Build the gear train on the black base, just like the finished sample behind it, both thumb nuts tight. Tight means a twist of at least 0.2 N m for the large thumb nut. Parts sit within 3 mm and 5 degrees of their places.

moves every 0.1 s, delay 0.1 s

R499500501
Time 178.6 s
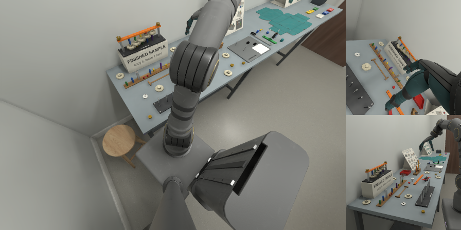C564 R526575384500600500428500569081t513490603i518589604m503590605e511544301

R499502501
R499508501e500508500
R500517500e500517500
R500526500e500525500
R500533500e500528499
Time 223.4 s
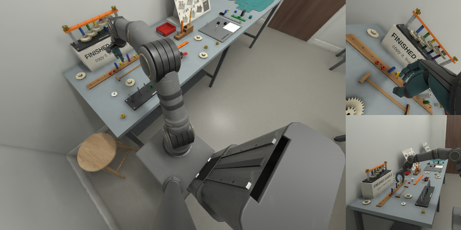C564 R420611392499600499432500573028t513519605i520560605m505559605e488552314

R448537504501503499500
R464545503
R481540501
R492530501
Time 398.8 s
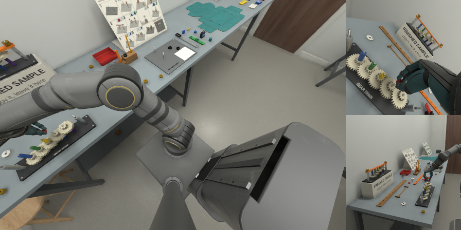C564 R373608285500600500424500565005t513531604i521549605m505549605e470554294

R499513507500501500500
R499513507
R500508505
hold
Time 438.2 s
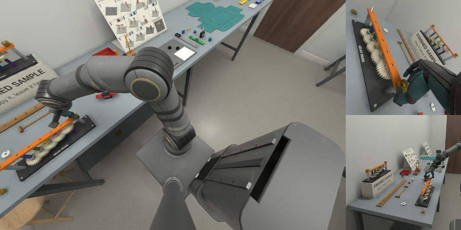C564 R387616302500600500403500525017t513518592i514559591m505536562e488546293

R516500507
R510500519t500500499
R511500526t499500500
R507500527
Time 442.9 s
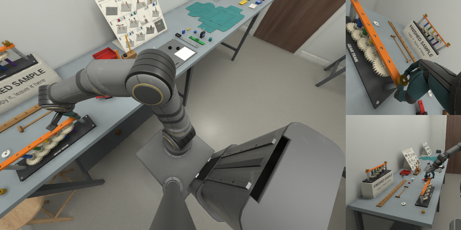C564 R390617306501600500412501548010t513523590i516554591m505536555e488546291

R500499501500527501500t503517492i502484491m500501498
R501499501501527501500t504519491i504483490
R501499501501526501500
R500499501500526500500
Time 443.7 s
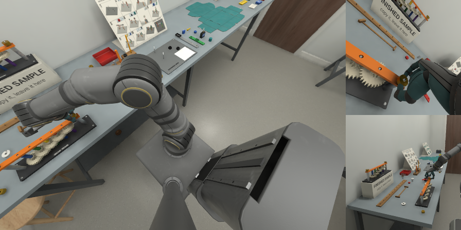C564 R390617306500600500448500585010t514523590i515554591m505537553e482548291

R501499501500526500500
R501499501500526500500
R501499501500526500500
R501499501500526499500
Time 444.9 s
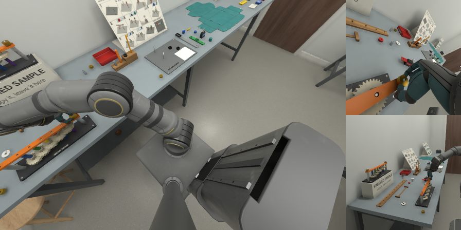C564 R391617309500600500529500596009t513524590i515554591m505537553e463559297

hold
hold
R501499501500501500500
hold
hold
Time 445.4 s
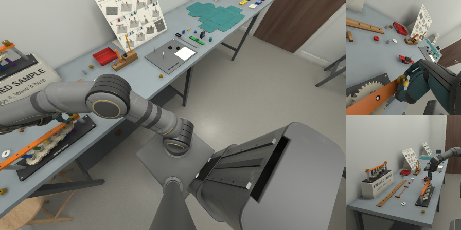C564 R391616309500600500533500594009t513524590i515554591m505537553e462560297

Rt504515493i503487493
Rt501505498i501495498
Rt500499500i499500500
Rt500498500i499501500
Rt500498500i499501500
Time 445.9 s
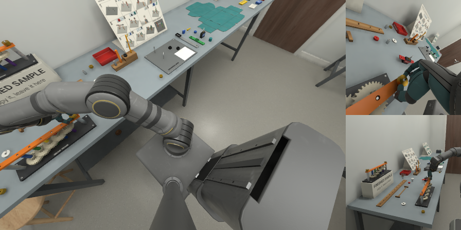C564 R391616309500600500533500594012t512522591i514555592m505537553e462560297

Rt500498500i500502500
Rt500494500i499506499m500500501
Rt500493499i499507499m500499505
Rt501495500i499505500m500499506
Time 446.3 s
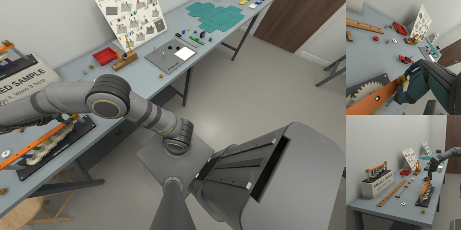C564 R391617305500600500535500594019t512517591i514560591m505537554e461560291

Rt501499500m500499506
Rm500500505
hold
hold
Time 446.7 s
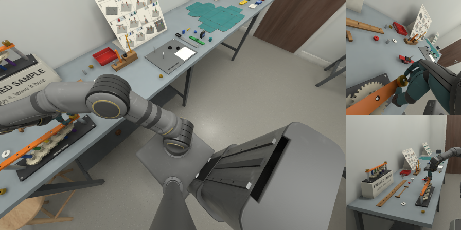C564 R391617305500600500535500594021t513515591i514563592m505536561e461560291

R500499501500492500500
R500499501500484500500m500500501
R500499501500478500500
R501499501500475500500
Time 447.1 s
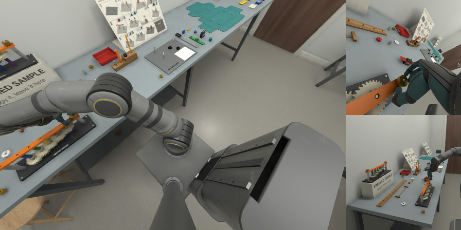C564 R390617305500600500523500597021t513516591i514563592m505536562e464558291

R501499501500474500500
R501499501500474500500
R500499501500474500500
R500499501500474500500
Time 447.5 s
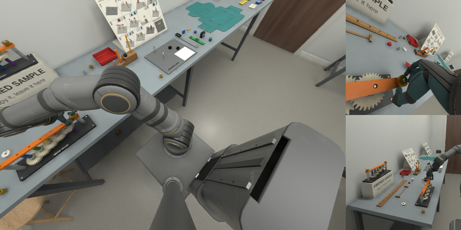C564 R390617305500600500496500600021t513516591i514563592m505536563e470554292

R500499501500474500500
R500499501500474500500
R500499501500474500500
R500499501500474500500
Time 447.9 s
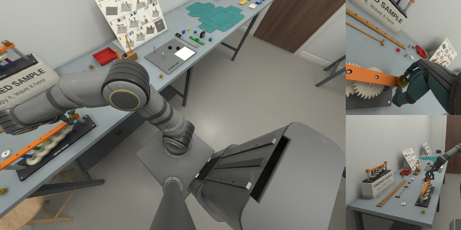C564 R390617305500600500468500595021t513516591i514563592m505536563e476550291

R500499501500474500500
R501499501500474500500
R501499501500474500500
R500499501500474500500
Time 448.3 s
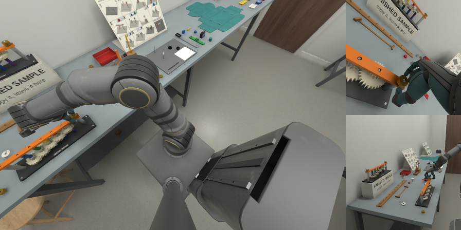C564 R390617305501600500444500583021t513516591i514563592m505536563e482548291

R500499501500474500500
R500499501500474501500
R500499501499474500500
R500499501499474500500
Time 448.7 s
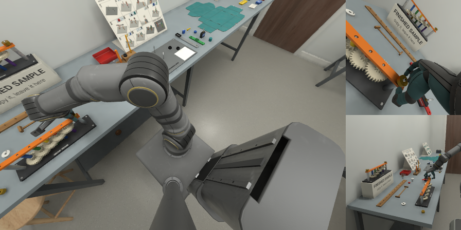C564 R390617305500600500423500564021t513516591i514563592m505536563e487546290

R500499501499474500500
R500499502500473500500
R500500502500474500500
R500499502500475501500
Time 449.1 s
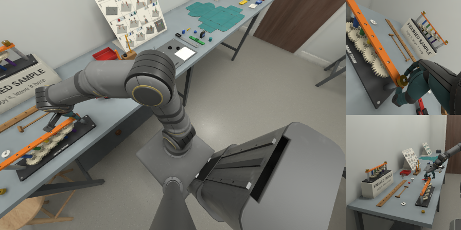C564 R390617305501600500408501540021t513516591i514563592m505536563e489545291

R500499502500481501500
hold
R500499501
hold
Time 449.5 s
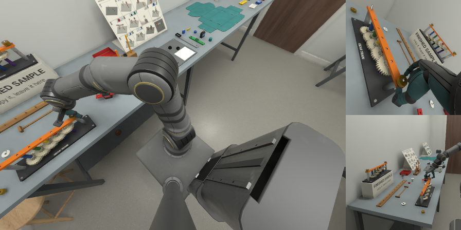C564 R390616306500600500403500524021t513516591i514563592m505536563e490545292

hold
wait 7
Rt501505500i501495500
hold
Ri501495500
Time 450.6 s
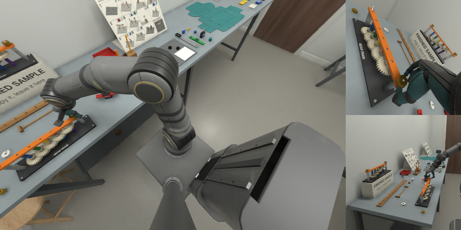C564 R390616306500600500403500524017t514519591i514559592m505536563e490545292

Rt500503500i500495500
Rt500502500i500495500
Rt500502500i499500500
Ri500501500
Rt500505498i501492497m500500499
Rt501512495i503485493m500500497
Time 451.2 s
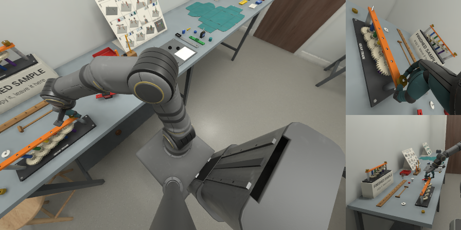C564 R390616306500600500403500524011t514522591i514556592m505536562e490545292

Rt502517491i504480488
R500500500500504500500i504482489m500500497
R501500500500512500500t502519491i504480489m500500497
R501500500500519500500
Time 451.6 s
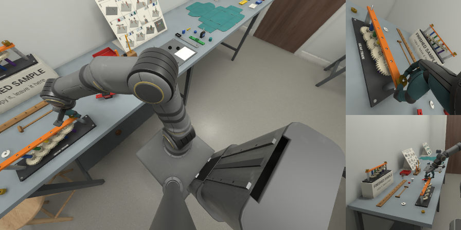C564 R390616305500600500404500528010t514523590i514555592m505536559e490545292

R501500501500523500500m500500497
R501500501500525500500i504480488
R501500501500526500500
R501500501500527500500t505519490m500500498
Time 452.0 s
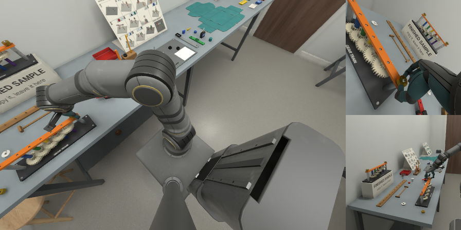C564 R390616306501600500413500550010t511523591i516555592m505536556e489546291

R502500501500527500500
R502500501500527501500
R502500501500527500500m500501498
R502500501500527500500
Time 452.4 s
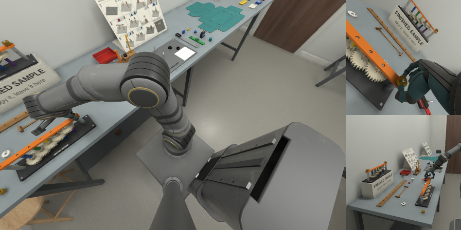C564 R390616305500600500431500572010t511523591i516555592m505537554e486546290

R501500501500528500500
R502500501500528500500
R502500501500527500500
R502500501500524500500
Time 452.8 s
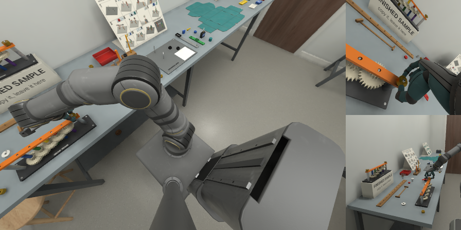C564 R390616305500600500454500589010t510523591i516554592m505537553e480548291

R502500501500519500500t508519490e485507504
R502500501500515500500
R502500501500512500500
R502500501500510500500
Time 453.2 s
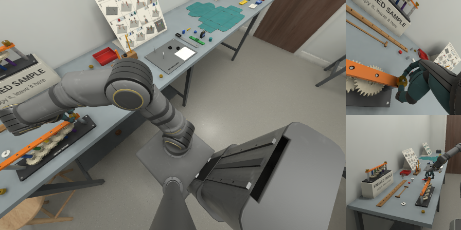C564 R390616310500600500468500595010t511523591i517554592m505537553e477550297

R501499501500497500500
hold
hold
hold
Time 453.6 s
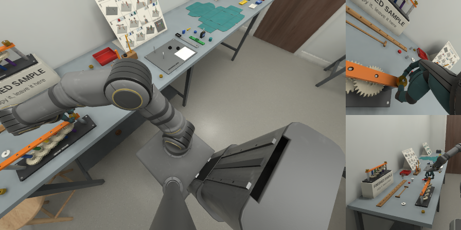C564 R390616305500600501468499595010t512523591i516554592m505537553e477550292

Rt508519489
R500499501500502500500
R500499501500506500500
R501499501500510500500
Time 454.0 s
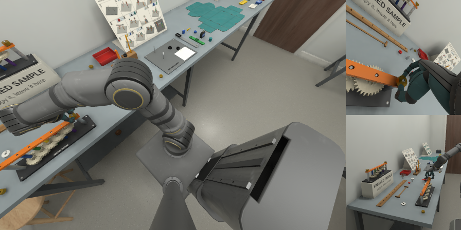C564 R390616305500600501468499595010t512523591i516554592m505537553e477550292

R501499501500513500500
R500499501500500500500
hold
hold
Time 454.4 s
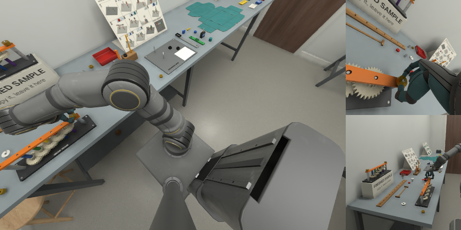C564 R390616305500600501472499596010t512523591i516554592m505537553e476551291

Rt509519489
R500500501
Rt508518491i502481489
Rt503508496i500491496
Rt499500500i500500501
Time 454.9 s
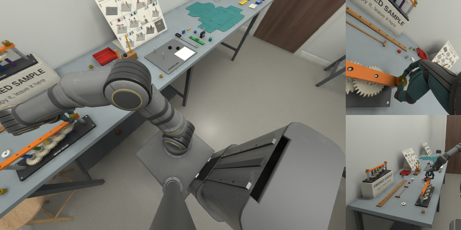C564 R390616305500600501470499595010t513523591i516555592m505537553e476550291

Rt499499500i500501500
Rt500498500i500502500
Rt500497500i500503499
Rt500495501i500504500
Rt501491500i499508499m500499504
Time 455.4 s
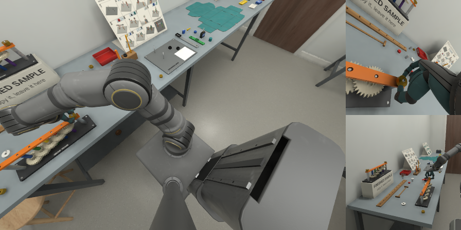C564 R390616306500600501471499596014t512520591i516557592m505537553e476550292

Rt501494499i498506499m500500505
Rt502498499m500501506
Rm500500505
R501490501i499500500m500500504
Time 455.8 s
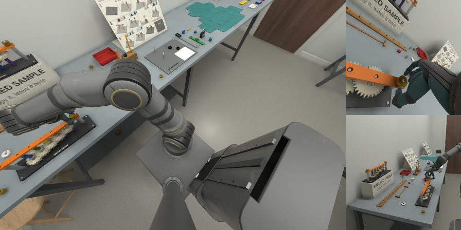C564 R390616305500600501471499596024t513514591i514564591m505537558e476550291

R501478501m500499503
R501475501
R501481500
hold
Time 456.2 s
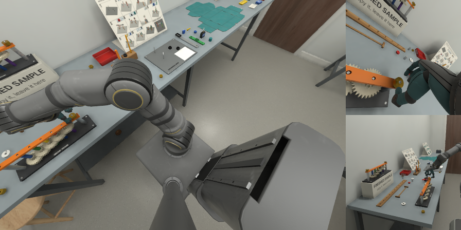C564 R390611305500600501471499596023t514515591i513564591m505536562e477550291

hold
R500499501
hold
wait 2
B501501500
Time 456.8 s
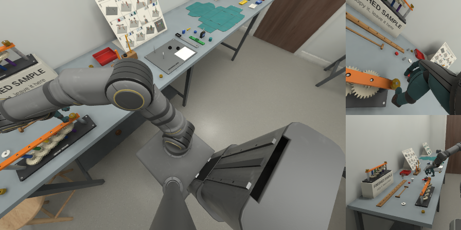C564 R390610305500600501471499596023t514515591i513564591m505536562e477550291

B507508500
B516518500
B526529500
B534538499
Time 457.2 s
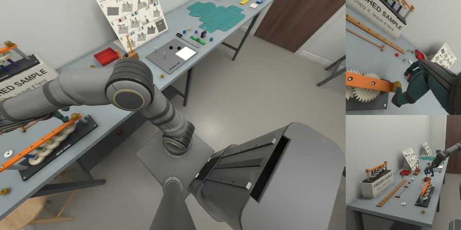C563 R387608304500600501470499595023t514515591i513564591m505536562e471548291

B539544499
B541546500
B540544500
B536540500
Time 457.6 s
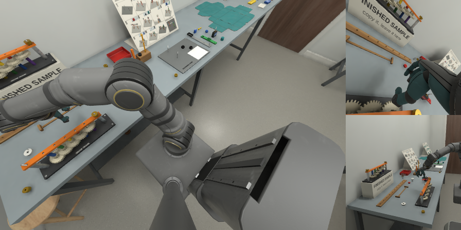C564 R382610305500600501471499596023t514515591i513564591m505536562e466550291

B529532499
B519522499
B509510500
hold
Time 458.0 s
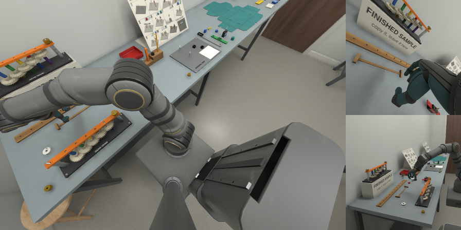C563 R391608307500600501471500596023t514515591i513564591m505536562e479547292

hold
hold
hold
hold
